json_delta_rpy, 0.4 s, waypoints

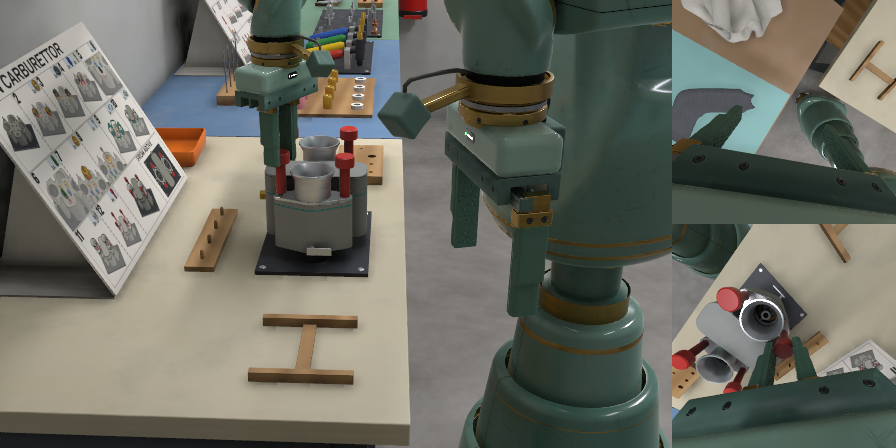R 423 -63 154, 0 0 -100, 74 68 0, 23. L 335 430 222, 0 0 -100, 0 -100 0, 110. Base. Camera 590 1008 529, -20 -89 -40, -98 22 -1

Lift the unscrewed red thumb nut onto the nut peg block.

{"right": {"position": {"x": 1.1, "y": 0.7, "z": 0.6}, "rotation": {"roll": 0.1, "pitch": -0.2, "yaw": 50.1}, "grip": 0.15}, "left": {"position": {"x": 0.3, "y": 0.3, "z": -0.2}}}
